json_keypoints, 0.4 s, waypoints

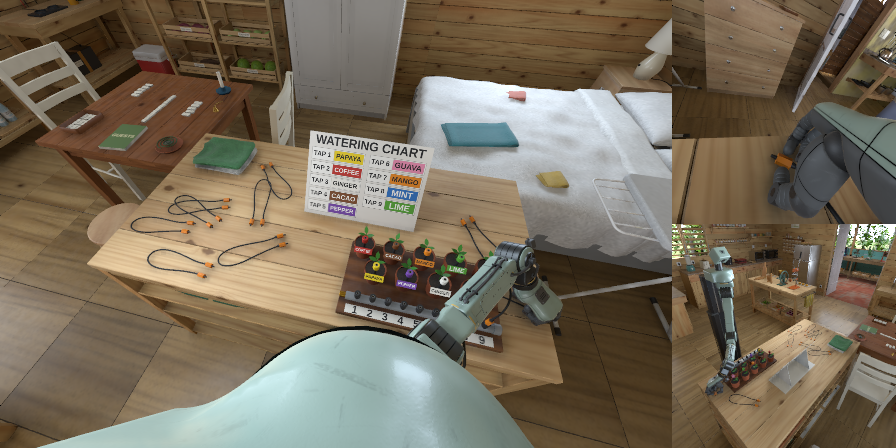R 540 -479 818, 17 -15 -97, -57 -82 2, 10, tips 22 35 129, 24 77 131, 8 52 90, -13 49 80. Base. Camera 102 19 1628, 59 15 -79, 25 -97 0
{"arm": {"points": [519.2, -461.4, 934.7, 548.8, -466.5, 817.5, 531.6, -491.6, 818.2], "thumb": [22.3, 34.8, 128.7], "index": [23.7, 76.6, 130.8], "middle": [8.1, 52.1, 89.6], "ring": [-13.3, 48.7, 79.8]}, "base": [0.0, 0.0, 0.000]}

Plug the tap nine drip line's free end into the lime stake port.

{"arm": {"points": [518.6, -461.5, 933.6, 545.8, -469.8, 816.5, 532.7, -488.8, 817.0], "thumb": [22.3, 38.2, 128.6], "index": [24.6, 68.8, 130.8], "middle": [8.2, 52.2, 89.0], "ring": [-13.3, 48.7, 79.9]}}
